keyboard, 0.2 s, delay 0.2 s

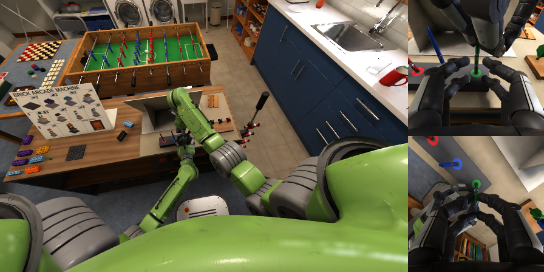R -102 658 402, 0 100 -1, 53 1 85, 2, tips 18 -8 147, 18 10 147, -18 6 146, -18 -6 146. L -115 715 390, -17 34 92, 98 0 19, 20, tips 18 18 147, 18 -18 147, -18 -18 146, -18 18 147. Base. Camera 1549, 0 87 49, 100 0 0

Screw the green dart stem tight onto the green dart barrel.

R> f1 x2 L> w2
